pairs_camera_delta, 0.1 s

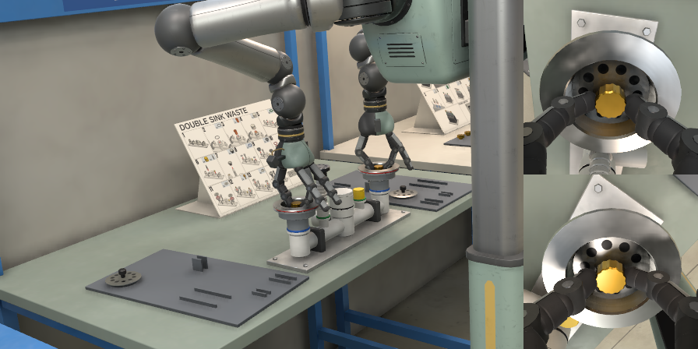R 307 -25 1954, 9 96 25, 99 -7 -8, 18, tips 0 -19 144, 23 79 145, 0 17 146, -23 80 145. L 80 62 1703, 9 96 25, -78 -9 61, 19, tips 0 19 145, 23 -95 136, 0 -18 146, -23 -97 134. Base. Camera 641, -9 -96 -25

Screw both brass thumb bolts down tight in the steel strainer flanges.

R: position x=-1 y=+2 z=-1 rotation rx=+2.6 ry=+28.2 rz=+7.3 grip=-15 thumb thumb_x=+0 thumb_y=+14 thumb_z=-5 index index_x=+0 index_y=+0 index_z=+0 middle middle_x=+0 middle_y=-23 middle_z=-9 ring ring_x=+0 ring_y=+0 ring_z=+0 | L: position x=+0 y=+0 z=+0 rotation rx=+2.3 ry=+25.4 rz=+6.5 grip=-15 thumb thumb_x=+0 thumb_y=-15 thumb_z=-6 index index_x=+0 index_y=+4 index_z=+3 middle middle_x=+0 middle_y=+23 middle_z=-11 ring ring_x=+0 ring_y=+6 ring_z=+5 | base forward=+0 left=+0 turn_left=+0.0
